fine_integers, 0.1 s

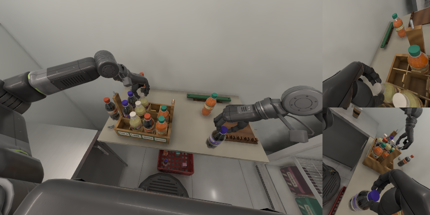R 314 -222 1087, 0 0 -100, 22 97 0, 20, tips 15 28 124, 23 63 125, 6 63 125, -9 41 57, -21 40 52. L 462 159 1098, 0 0 -100, -73 68 0, 24, tips 15 -25 124, 24 -63 125, 6 -65 125, -10 -41 66, -21 -39 60. Head 7 50. Camera 68 9 1483, 64 8 -77, 12 -99 0
31354,-22154,108677,3536,31210,-19,2029,1525,2786,12419,2344,6319,12496,553,6312,12472,-935,4076,5737,-2089,3996,5214,46200,15882,109796,12487,-28817,-6,2382,1492,-2520,12420,2396,-6330,12545,626,-6474,12545,-981,-4052,6631,-2129,-3863,5973,1239,8730

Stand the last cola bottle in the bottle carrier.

31363,-22151,108688,3540,31188,-19,538,1525,4085,12117,2269,5722,12347,591,5726,12266,-1036,4161,5660,-2052,4003,5215,46184,15931,110100,12492,-28815,-8,652,1595,-3699,12226,2285,-6078,12451,626,-5914,12360,-981,-4052,6331,-2029,-3863,5673,1237,8728
